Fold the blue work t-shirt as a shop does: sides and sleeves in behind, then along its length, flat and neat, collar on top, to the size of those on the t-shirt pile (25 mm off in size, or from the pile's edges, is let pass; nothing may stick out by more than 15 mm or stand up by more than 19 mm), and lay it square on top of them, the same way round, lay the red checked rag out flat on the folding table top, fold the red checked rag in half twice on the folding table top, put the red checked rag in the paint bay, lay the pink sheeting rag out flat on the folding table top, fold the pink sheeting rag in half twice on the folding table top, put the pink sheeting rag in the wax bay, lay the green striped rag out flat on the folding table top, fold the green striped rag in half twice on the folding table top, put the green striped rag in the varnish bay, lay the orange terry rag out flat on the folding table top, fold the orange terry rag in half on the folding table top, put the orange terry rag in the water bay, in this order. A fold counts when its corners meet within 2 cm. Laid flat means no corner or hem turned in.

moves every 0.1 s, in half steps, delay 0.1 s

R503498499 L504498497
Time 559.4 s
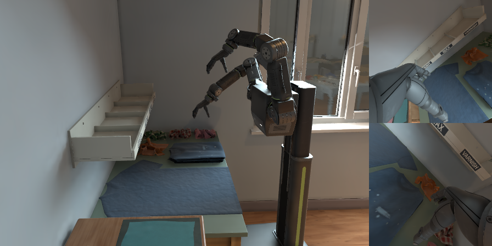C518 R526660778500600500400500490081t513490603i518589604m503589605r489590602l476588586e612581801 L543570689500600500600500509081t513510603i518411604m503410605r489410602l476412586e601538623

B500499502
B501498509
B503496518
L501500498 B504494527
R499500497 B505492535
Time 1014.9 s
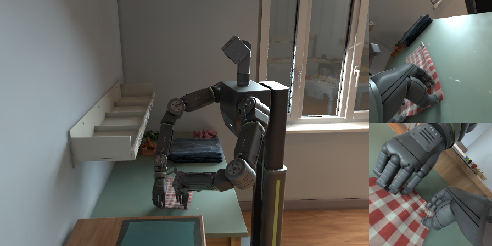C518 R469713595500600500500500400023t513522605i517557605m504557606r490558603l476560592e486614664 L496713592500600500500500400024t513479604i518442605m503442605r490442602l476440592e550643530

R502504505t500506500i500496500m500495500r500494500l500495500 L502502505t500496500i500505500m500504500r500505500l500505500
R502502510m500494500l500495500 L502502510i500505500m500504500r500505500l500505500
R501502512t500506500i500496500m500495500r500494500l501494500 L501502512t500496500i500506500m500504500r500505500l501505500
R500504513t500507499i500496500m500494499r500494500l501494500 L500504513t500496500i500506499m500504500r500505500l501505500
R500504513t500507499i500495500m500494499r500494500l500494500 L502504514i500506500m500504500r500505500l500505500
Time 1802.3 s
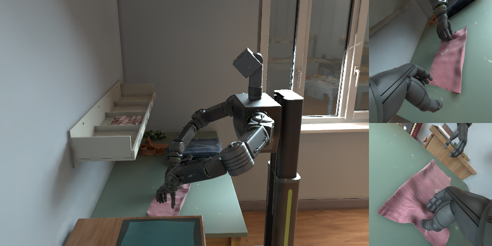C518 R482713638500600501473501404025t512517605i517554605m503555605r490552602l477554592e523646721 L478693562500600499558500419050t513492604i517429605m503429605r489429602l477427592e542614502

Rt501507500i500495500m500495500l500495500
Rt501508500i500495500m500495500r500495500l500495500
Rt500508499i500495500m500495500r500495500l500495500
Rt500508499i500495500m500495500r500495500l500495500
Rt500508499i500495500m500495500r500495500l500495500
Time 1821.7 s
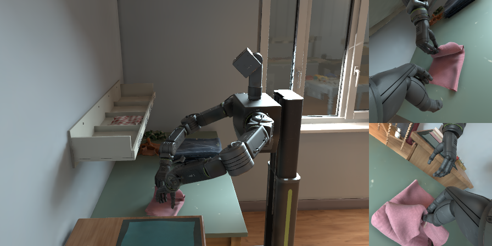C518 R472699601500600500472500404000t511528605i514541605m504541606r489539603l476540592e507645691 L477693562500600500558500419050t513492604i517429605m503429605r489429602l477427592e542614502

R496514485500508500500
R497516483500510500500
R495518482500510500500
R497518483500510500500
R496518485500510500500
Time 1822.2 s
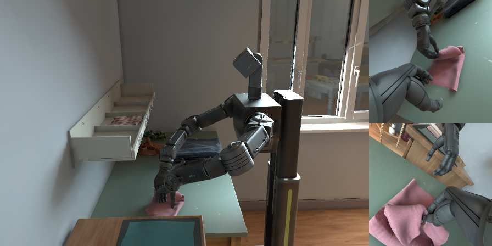C518 R471702597500600500466500406000t511528605i514541605m504541606r489539603l476540592e507647687 L477693562500600500558500419050t513492604i517429605m503429605r489429602l477427592e542614502

R498518486500508500500
R498520490502508501500
R498520490500508500500
R500520491499508502500
R499518493499508502500
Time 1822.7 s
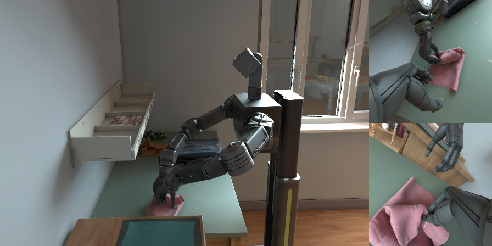C518 R471707594501600500461501408000t511528605i514541605m504541606r489539603l476540592e508650683 L477693562500600500558500419050t513492604i517429605m503429605r490429602l477427592e542614502

R500516496
R500514496500504500500
R502510496
R501504498500502500500
R502502501
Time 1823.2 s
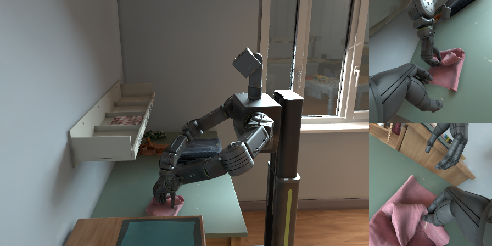C518 R470709593501600500458500409000t511528605i514541605m504541606r490539603l476540592e509651681 L477693562500600500558500419050t513492604i517429605m503429605r489429602l477427592e542614502

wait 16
Rt503520492m500495497r500500499l500501500
Rt503512495i502496498m499502498r499506500l499505501
Rt502500498i502508500m499511500r499514500l499514501
Rt501493500i502516501m499513500r500515500l500520501
Rt501491500i502518500m500513500l501516500
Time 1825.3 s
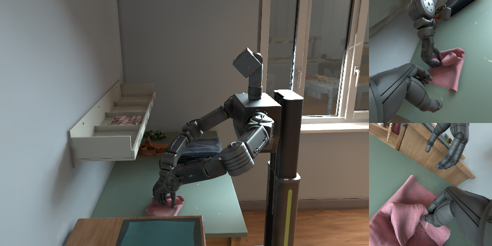C518 R470710593500600500458501409004t512529604i516543605m503547605r489547603l475548593e509651681 L477693562500600500558500419050t513492604i517429605m503429605r489429602l477427592e542614502

Rt500492501m500509500r501508499l501507499
Rt500497500i501505500m500505500l501502499
Rr500503500
Ri500499500
hold
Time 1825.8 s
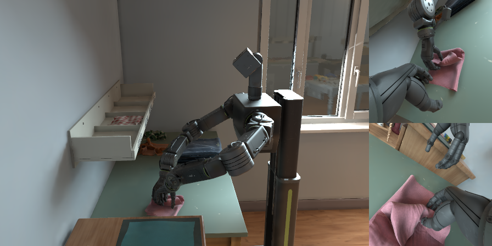C518 R470710593500600500458501409025t512521604i518558605m503558605r489558602l477560592e509651681 L477693562500600500558500419050t513492604i517429605m503429605r489429602l477427592e542614502

R502496501
R502494501
R503490499
R501488498
R501484498
R500478500
R500474500
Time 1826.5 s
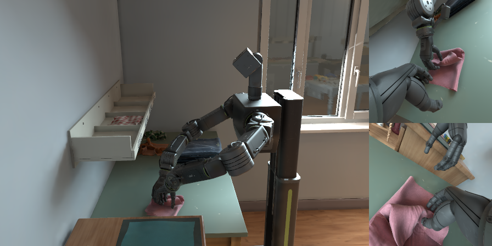C518 R470707593500600500458500409025t512521604i518558605m503558605r489558602l477560592e508650681 L477693562500600500558500419050t513492604i517429605m503429605r489429602l477427592e542614502

R499468502
R499466506e488478507
R497462512e488476512
R495460520
R491460529
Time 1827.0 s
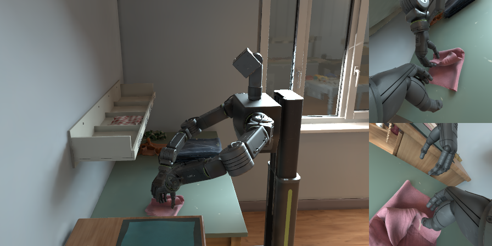C518 R469701594500600500458500409025t512521604i518558605m503558605r489558602l477560592e506646684 L477693562500600500558500419050t513492604i517429605m503429605r489429602l477427592e542614502

R489462539
R490470546
R490478550
R493486548
R497492540
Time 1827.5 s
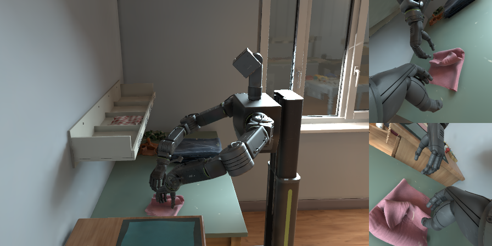C518 R467695602500600500458500409025t512521604i518558605m503558605r489558602l477560592e506643691 L477693562500600500558500419050t513492604i517429605m503429605r489429602l477427592e542614502

R499496526
R500498513
hold
hold
hold
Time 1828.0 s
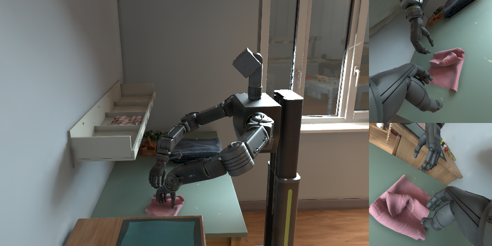C518 R466694606500600500458501409025t512521604i518558605m503558605r489558602l477560592e507643694 L477693562500600500558500419050t513492604i517429605m503429605r489429602l477427592e542614502

hold
hold
hold
R503498504
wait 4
R502500501
R502504501
R502506501
R502506501
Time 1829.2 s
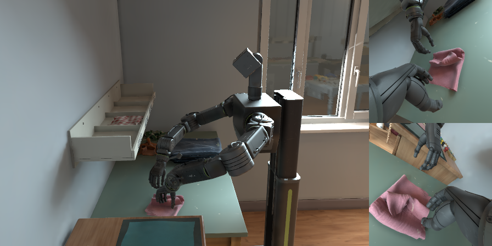C518 R466695606500600500458501409025t512521604i518558605m503558605r489558602l477560592e507643694 L477693562500600500558500419050t513492604i517429605m503429605r489429602l477427592e542614502

R502506501
R503506504
R503506504
R503506504
R502504501
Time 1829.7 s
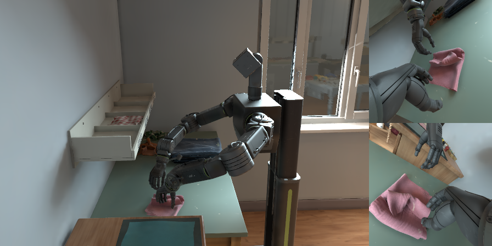C518 R466696606501600500458501409025t512521604i518558605m503558605r489558602l477560592e507644694 L477693562500600500558500419050t513492604i517429605m503429605r490429602l477427592e542614502

R502502501
hold
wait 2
R502502501 L504500502
R502504501
L504502502
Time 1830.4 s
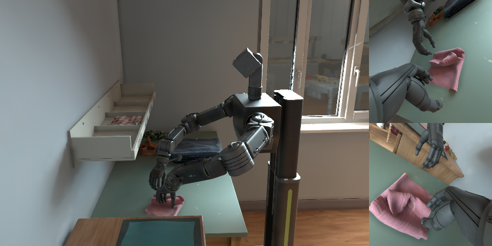C518 R466697606500600500458501409025t512521604i518558605m503558605r489558602l477560592e507644694 L478693562500600500558500419050t513492604i517429605m503429605r490429602l477427592e542614502

hold
R503502504 L501502503
R503502504
R501504503 L501502503
hold
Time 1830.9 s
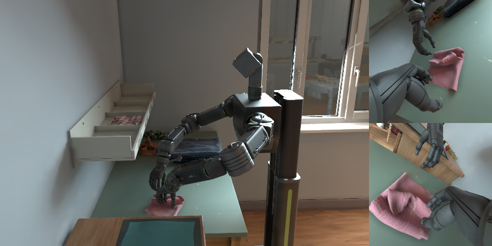C518 R466698606500600500458500409025t512521604i518558605m503558605r489558602l477560592e507645694 L477693562500600500558500419050t513492604i517429605m503429605r489429602l477427592e542614502

R502502501
R504502502
R504502502
R501502503
R501502503
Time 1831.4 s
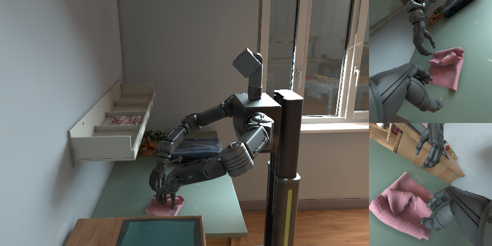C518 R466699606500600500458501409025t512521604i518558605m503558605r489558602l477560592e508645693 L477694562500600500558500419050t513492604i517429605m503429605r489429602l477427592e542615502

R501504503
L504500500
L505500498
R502502501 L508502497
L509502495
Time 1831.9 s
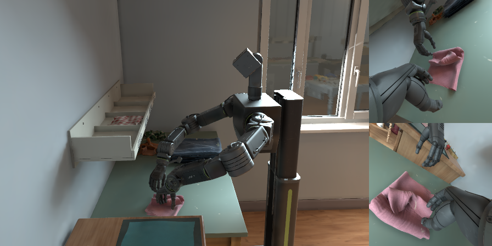C518 R466700606501600500458501409025t512521604i518558605m503558605r489558602l477560592e508646693 L478694562500600500558500419050t513492604i517429605m503429605r489429602l477427592e542615502

R502502501 L510502493
R504502502 L510500493
R504502502 L510500493
R504502502 L510500493
R501502503 L509502495
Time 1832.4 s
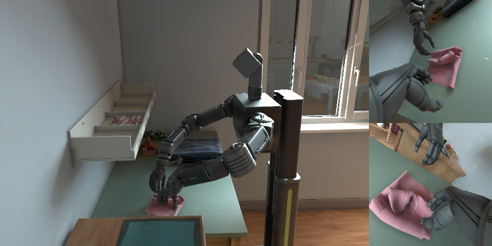C518 R466700606501600500458501409025t512521604i518558605m503558605r489558602l477560592e508646693 L479695560500600500558500419050t513492604i517429605m503429605r489429602l477427592e544615501

L508502497
L505502498
L504502500
hold
hold
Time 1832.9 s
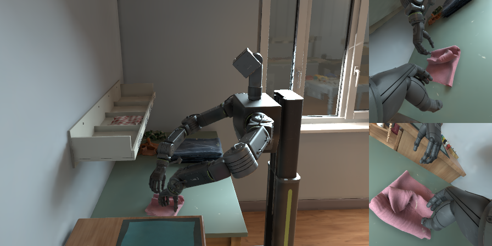C518 R466701606501600500458501409025t512521604i518558605m503558605r489558602l477560592e508646693 L480695559500600500558500419050t513492604i517429605m503429605r489429602l477427592e545615500

hold
R501496498 L503498504500498500500
R498492495 L504500506500494500500
R494486489 L503502512498490499500
R491482482 L503504517498486499500
R487480476 L502506523500482500500
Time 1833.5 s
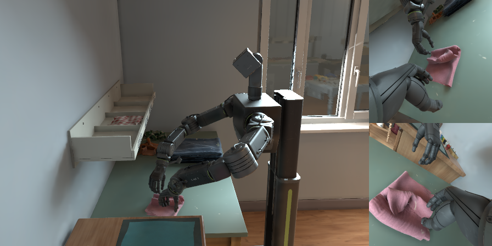C518 R465699605500600500458501409025t512521604i518558605m503558605r489558602l477560592e507645691 L481696560500600499561499421050t513492604i517429605m503429605r489429602l477427592e544615501

R487480472 L505508527500478500500
R485482466 L504510529500476500500
R485486462 L505510531500472500500
R485492460502500501500 L504510530500470500500
R486498458504498500500 L504508530501468498500
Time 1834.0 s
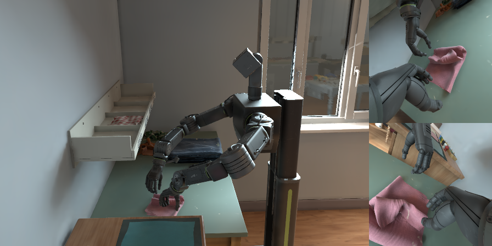C518 R462696597501600501458501409025t512521604i518558605m503558605r489558602l477560592e505644683 L481698566501600499575498434050t513492604i517429605m503429605r489429602l477427592e542618502

R487502457507498499500 L503506528502468496500
R487504457510496498500 L503504526503468493500
R487504457514496498500 L502504525502468490500
R487506457514496498500 L502504525503468488500
R489508457517496497500 L503504526503468488500
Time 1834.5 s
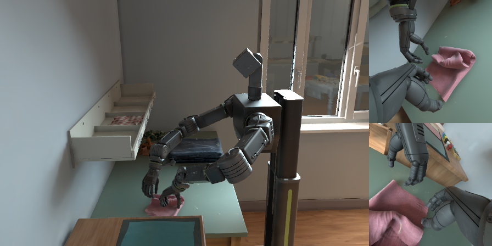C518 R459697589503600507460508409025t512521604i518558605m503558605r489558602l477560592e504642669 L481700570506600501587495450050t513492604i517429605m503429605r489429602l477427592e539622504

R491512458517494497500 L504504524503468488500
R493516459517494497500 L504508524503470488500
R493520464516494499500 L502512523503472488500
R496528476 L501522522e472512522
R499536488506498501500 L500530520500490496500e475514521
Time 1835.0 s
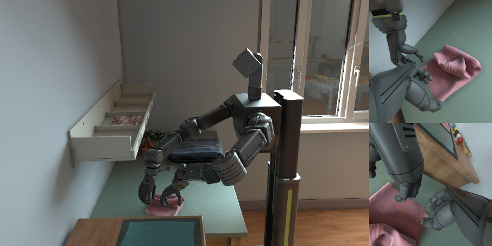C518 R457701580505598519464520409025t512521604i518558605m503558605r489558602l477560592e507639650 L482702575514599506595488470050t513492604i517429605m503429605r489429602l477427592e535626507

R501540498 L498536514
R502542505 L498538510
R503540504 L499534506
R503534504 L500530504
R505526503 L503522504
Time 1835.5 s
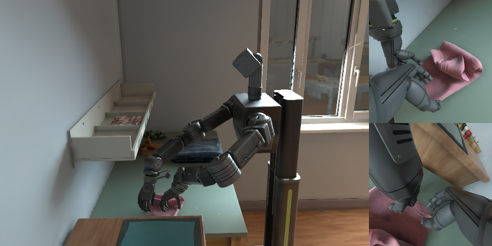C518 R456709579505598521464521409025t512521604i518558605m503558605r489558602l477560592e511641642 L481709577515599506595487473050t513492604i517429605m503429605r489429602l477427592e532629510

R505518503 L503516504
L503510504
R505502504
hold
hold
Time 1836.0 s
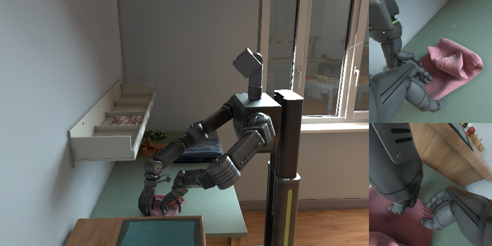C518 R456712579504598521464521409024t512521604i518557605m503558605r489558602l477560592e513642640 L481712577515599506595487473050t513492604i517429605m503429605r489429602l477427592e532631511

hold
hold
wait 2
R503502504i500501501
hold
Ri500502501 Lm500499501
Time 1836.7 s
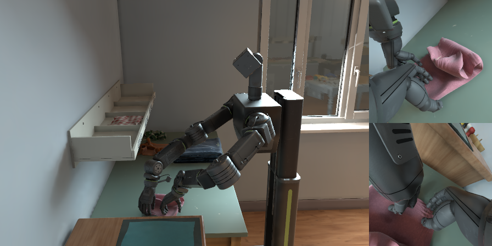C518 R456712579504598521464521409024t512521604i518556605m503558605r489558602l477560592e513641640 L481712577515599506595487473050t513492604i517429605m503430605r489429602l477427592e532631511

R504502506
hold
Ri500504500
hold
hold
Ri500504501 Lm500499500
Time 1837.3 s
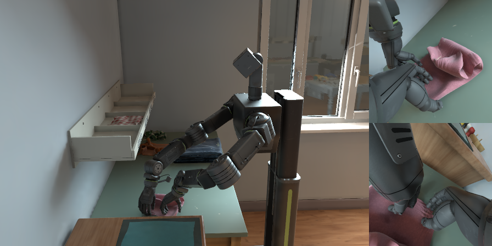C518 R456712579504598520464521409024t512521604i518557606m503558605r489558602l477560592e513642640 L481712577515599506595488473050t513492604i517429605m503429605r489429602l477427592e532631511

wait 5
L502502501
Ri501505502
hold
L502500501m500499500
Ri500505501
hold
hold
Ri500506501
L503502499
L504502497
R505502504 L507500494
L510500493
L511502492
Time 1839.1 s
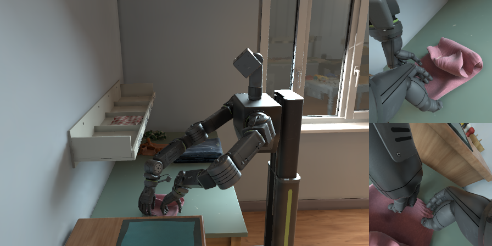C518 R456712579504598520464521409024t512521604i518557606m503558605r489558602l477560592e513642640 L482712577515599506595488473050t513492604i517429605m504429605r489429602l477427592e533631510

Ri500506500 L511502492m500501500
L511502492
Ri500506500 L510502493
L509500495
Lm500502501
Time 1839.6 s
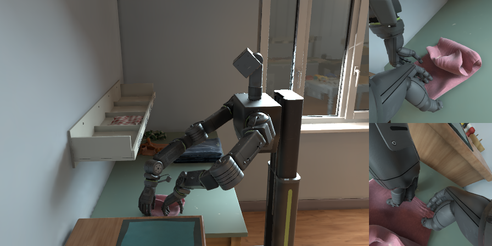C518 R456712579504598521464521409025t512521604i518558605m503558605r489558602l477560592e513642640 L484712575514599506595488472050t513492604i517429605m504428605r489429602l477427592e535630509

L505502498
R503502504
Ri501506501
Ri501505502 Lm499502500
hold
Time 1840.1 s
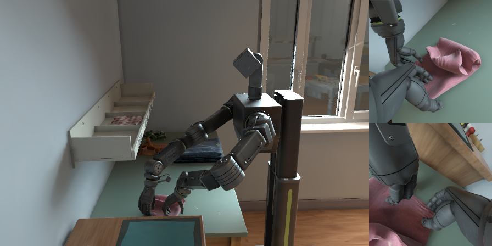C518 R456712579504598521464521409025t512521604i518557605m503558605r489558602l477560592e513642640 L484712575514599506595488472050t513492604i517429605m504429605r489429602l477427592e535630508

hold
Lm499502500
Ri500506501
L501500503
L503498504501500498500m500502501
Ri500507501 L505494503
L510492502
L515492500
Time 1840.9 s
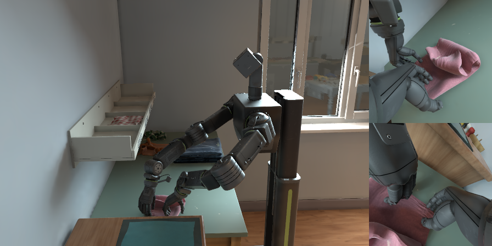C518 R456712579504598521464521409024t512521604i518557605m503558605r489558602l477560592e513642640 L485711575515599507595487472049t513492604i517429605m503431606r489429602l477427592e535630508

R504502506 L521494499m500499500
L522496495
L524498496m500498499
Ri500507501 L523500493
R503502504 L525502494
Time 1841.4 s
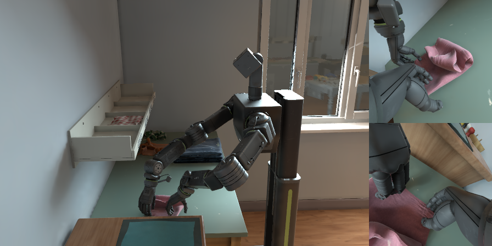C518 R456712579504598521464521409025t512521604i518558605m503558605r489558602l477560592e513642640 L489711574515599507595487472050t513492604i517429605m503430605r489429602l477427592e538630506

L522502495
L522502495
L522502495
L520504496
L517502497
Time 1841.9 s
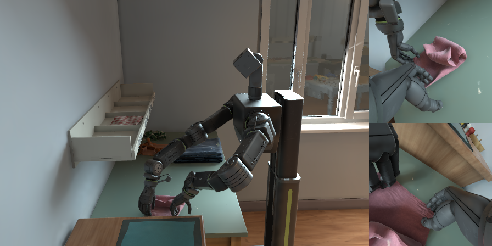C518 R456712579504598521464521409025t512521604i518558605m503558605r489558602l477560592e513642640 L493711572515599507595487472050t513492604i517429605m503429605r489429602l477427592e542630504

L512500497
L510500498
hold
hold
hold
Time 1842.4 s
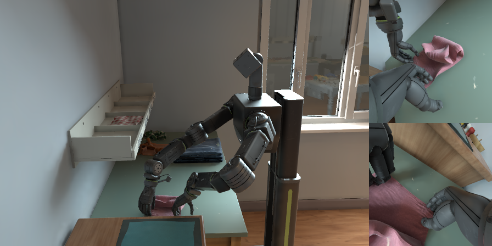C518 R456712579504598521464521409025t512521604i518558605m503558605r489558602l477560592e513642640 L495712572515599507595487472050t513492604i517429605m503429605r489429602l477427592e543630504

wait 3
L502502501
L502504501
L502506501
hold
hold
L502504501m501500501
hold
hold
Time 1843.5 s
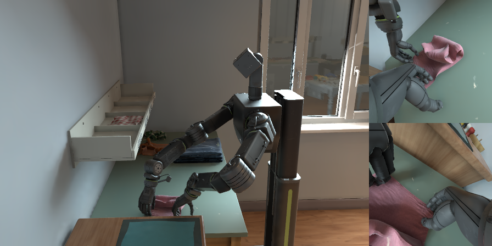C518 R456712579504598521464521409025t512521604i518558605m503558605r489558602l477560592e513641640 L495712572515599507595488472049t513492604i518430605m504430605r490429602l477427592e543631504

hold
L503498504m500499502
L505492504
L504484506
L502480510
L495476524m500500499
L489478539
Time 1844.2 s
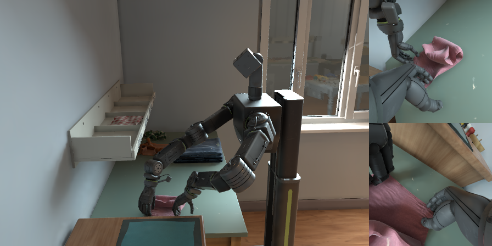C518 R456712579504598521464521409025t512521604i518558605m503558605r489558602l477560592e513642640 L495710573515599507595487473050t513492604i518430605m504429606r490429602l477427592e543630504

L480486548
L475496548
L475508539
L482516529
L491518515
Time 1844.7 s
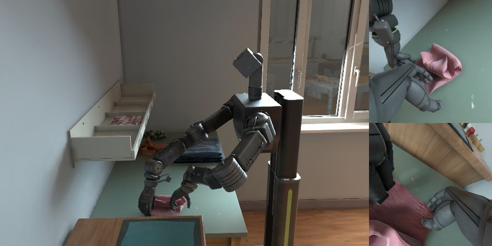C518 R456712579504598521464521409025t512521604i518558605m503558605r489558602l477560592e513642640 L491709582516599506595487472050t513492604i518430605m504429605r490429602l477427592e535632509

L499516506
L509510500
L517504497
L521502497
L524502496
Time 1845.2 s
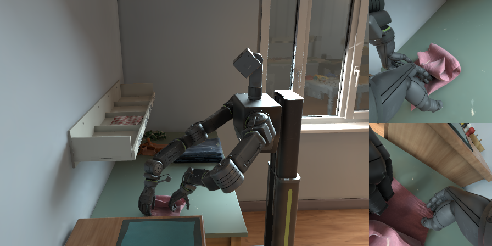C518 R456712579504598521464521409025t512521604i518558605m503558605r489558602l477560592e513642640 L492711582515599507595487472050t513492604i518430605m504429605r490429602l477427592e536634509

L524502496
Ri500506501 L524502496
L522502495
L520502496
L518502495e504494495
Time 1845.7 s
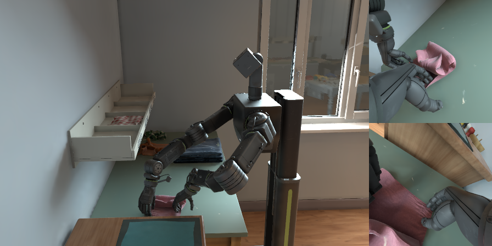C518 R456712579504598521464521409025t512521604i518558605m503558605r489558602l477560592e513642640 L497712581515599507595487472050t513492604i518429605m504429605r490429602l477427592e539634507

L515504496
Lm500501500
hold
hold
hold
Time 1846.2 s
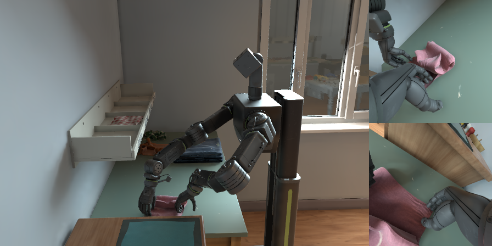C518 R456712579504598521464521409025t512521604i518558605m503558605r489558602l477560592e513642640 L498712580515599507595488472050t513492604i518429605m503429605r490429602l477427592e539634507

Lm499502500
hold
hold
L502504501
hold
hold
Lm500501501
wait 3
L504500500
L504498500
R503498504 L502492501
R504492502 L502486501m501501501
R504484502 L501480503
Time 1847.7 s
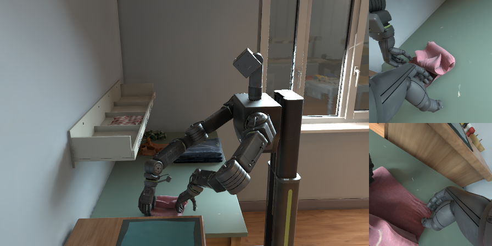C518 R456712579504598521464521409026t512521604i518561606m503558605r489558602l477560592e512642640 L498711580515599507595487472049t513492604i518429605m503430606r490429602l477427592e539633507

R504474500 L501474503m500499500
R504462500i500499500 L501468503
R504456502i500495499 L501466503
R505462504496502500500 L499472497499502502500m500500499
R504472511493502501500i500496499 L496480489497504505500
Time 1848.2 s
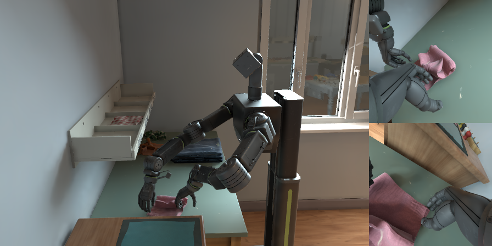C518 R457705579504598520464520409025t512521604i518559605m503558605r489558602l477560592e509640646 L498705580515599506595488472050t513492604i518429605m503429605r490429602l477427592e540631505

R504476515486502502500 L491482481496510509500
R505474522480504504500e477506578 L489482473494516513500
R508470530475506506500 L482478463492520516500
R513466539475508506500 L477474459493526519500
R517470548478510505500 L473472463494530517500
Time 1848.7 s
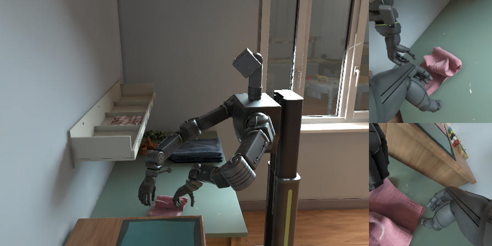C518 R457699584501600506460506409025t512521604i518558605m503558605r489558602l477560592e505642663 L494701573505600501592496460050t513492604i518429605m503429605r490429602l477427592e545627502

R520476556483510503500 L471474471497534512500
R522484561491512500500 L467476480497536505500
R524488566496514500500 L465476486499536502500
R527490570498516499500 L464478492500536500500e480466504
R528492573501516498500 L467480496502536501500e473466510
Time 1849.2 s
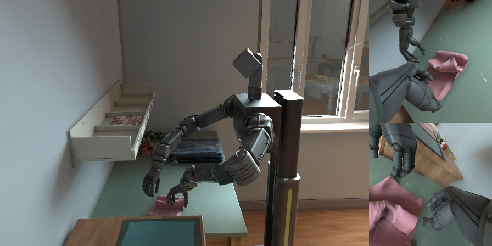C518 R461696595499600500452500412025t512521604i518558605m503558605r489558602l477560592e505644682 L488697569502600499580498440050t513492604i518429605m503429605r489429602l477427592e546621500

R529494571501516498500 L470484497501532503500
R526498563501514498500 L474488499501528503500
R522500552500510500500 L480490500499522502500
R517500539500508500500 L486492502500516500500
L493496501500510500500
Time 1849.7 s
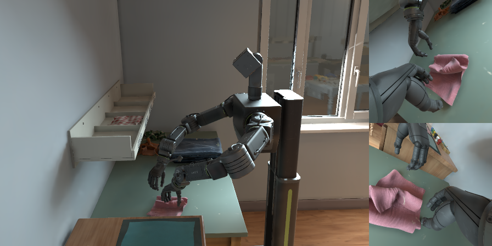C518 R466696607500600500444500417025t512521604i518558605m503558605r489558602l477560592e508645695 L482694568501600499567499426050t513492604i518429605m503429605r489429602l477427592e542616502

hold
hold
hold
hold
R504498506 L499498502499502497500t500503500i500498500m500497500r500497500l500498500
R506498511 L494498504498506495500t500508500i500492500m500492500r500492500l500495499
